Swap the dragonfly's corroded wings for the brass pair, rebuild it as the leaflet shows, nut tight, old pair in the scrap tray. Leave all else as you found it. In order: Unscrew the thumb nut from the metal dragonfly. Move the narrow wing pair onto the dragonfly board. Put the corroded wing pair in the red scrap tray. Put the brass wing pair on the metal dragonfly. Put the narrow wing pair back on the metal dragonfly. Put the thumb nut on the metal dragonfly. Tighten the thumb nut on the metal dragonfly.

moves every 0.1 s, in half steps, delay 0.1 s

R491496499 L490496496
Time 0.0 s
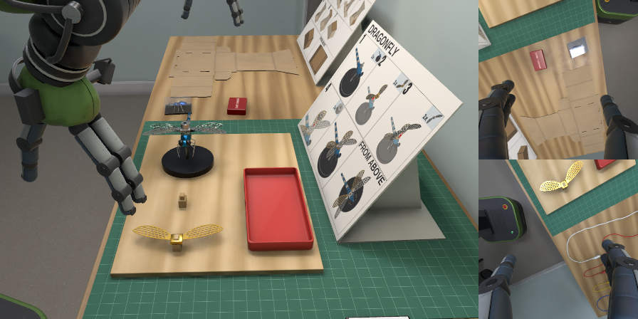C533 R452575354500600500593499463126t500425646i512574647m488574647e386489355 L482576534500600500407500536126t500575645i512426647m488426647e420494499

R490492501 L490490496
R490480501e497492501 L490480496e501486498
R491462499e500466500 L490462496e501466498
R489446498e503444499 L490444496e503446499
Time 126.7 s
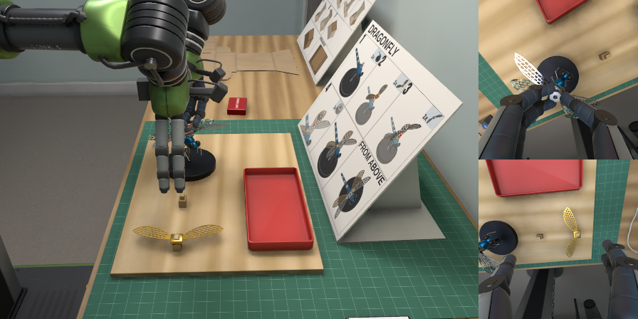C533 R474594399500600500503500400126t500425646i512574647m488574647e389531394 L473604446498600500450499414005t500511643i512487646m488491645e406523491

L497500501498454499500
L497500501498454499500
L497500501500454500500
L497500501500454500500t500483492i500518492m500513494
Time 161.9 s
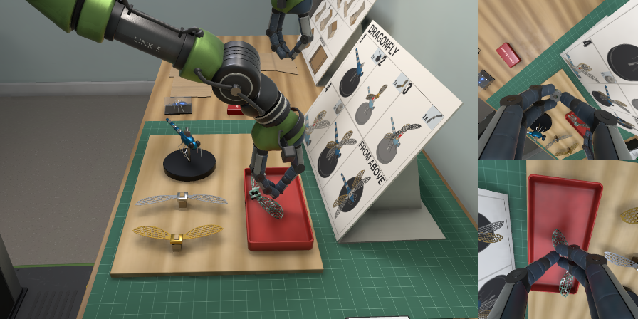C533 R516617410500600500402500478000t500493645i512504647m488505647e425515400 L526581484500600500575500434005t500511644i512487646m488491645e428510502

R497496501500500500500t500511495m500491496
R497502501e512496500 L497504501
R497514501t500509496e512508500 L497516501e507510500
R497528501e509524501 L497530501e507526500
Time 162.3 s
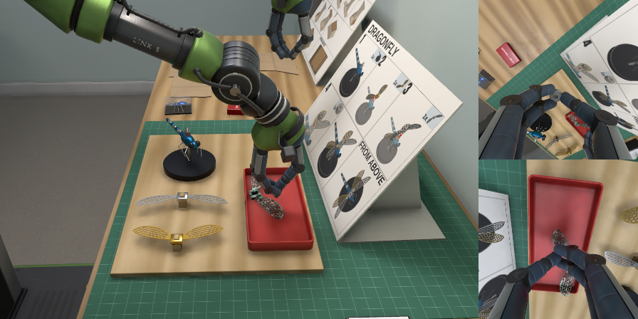C533 R516617410501600500402501479000t500496644i512502645m488502645e425515400 L526581484500600500575500434005t500511644i512487646m488491645e428510502

R498536499e507536500 L497538501e507534500
R498532499e507532500 L498532499e507532500
hold
hold
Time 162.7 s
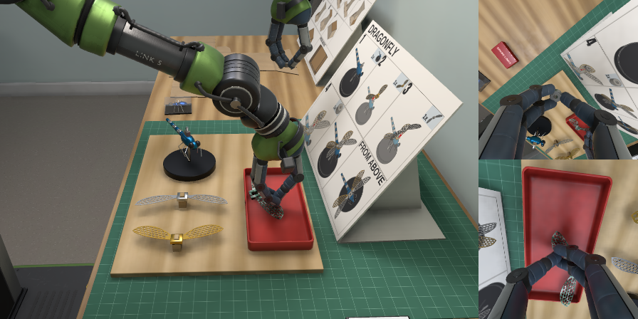C533 R516623410500600500402500478000t500496644i512502645m488502645e425521400 L526587484500600500575500434005t500511644i512487646m488491645e428515502

hold
hold
R493500500
R491502499
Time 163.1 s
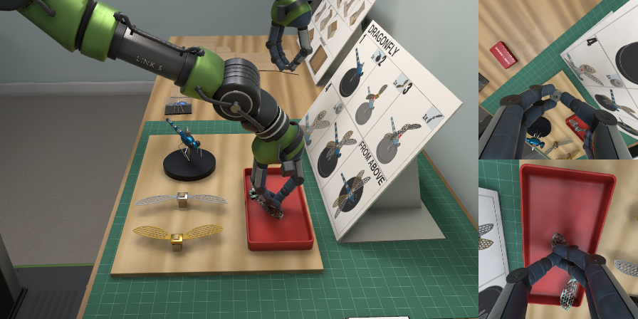C533 R516624410500600500402500478000t500496644i512502645m488502645e425522400 L526588483500600500575500434005t500511644i512487646m488491645e428516502

R487504499 L497498501
R487504499
R485506498
R487506499
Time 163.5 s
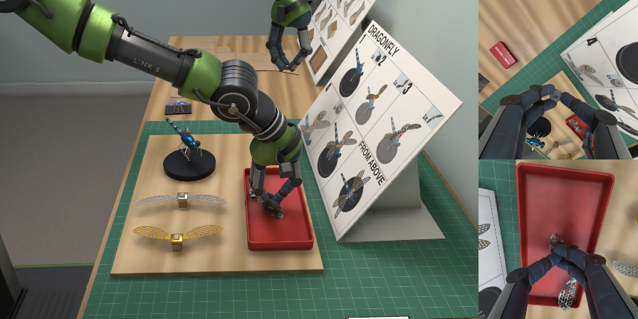C533 R515624409501600500402501478000t500496644i512502645m488502645e424523400 L526588483500600500575500434005t500511644i512487646m488491645e428516502

hold
R491504499
hold
hold
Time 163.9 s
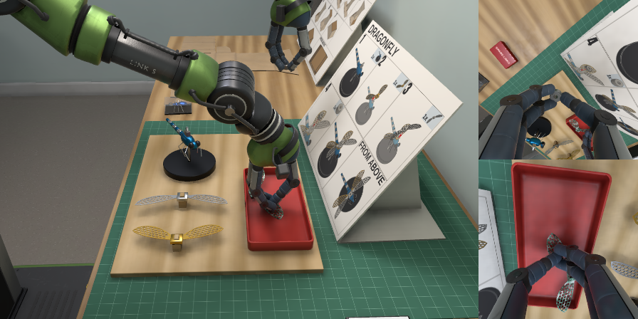C533 R514625409501600500402501479000t500496644i512502645m488501644e423523400 L526588484500600500575500434005t500511644i512487646m488491645e428516502

R494506499
R494508499
R496510495
R495512492
R497514486
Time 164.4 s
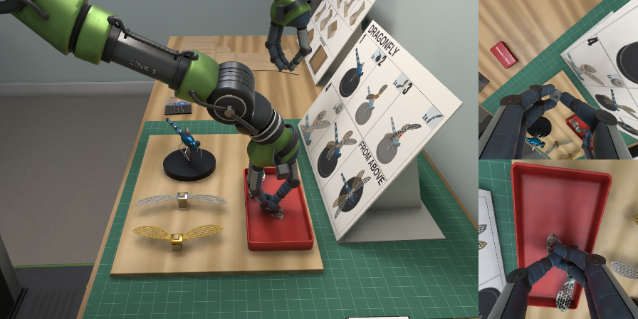C533 R514625409501600500402501478000t500496644i512502645m488501644e423523400 L526588484500600500575500434005t500511644i512487646m488491645e428516502

R497514482
R498516477
R497516475 Lt500485493i500517493
R495516474
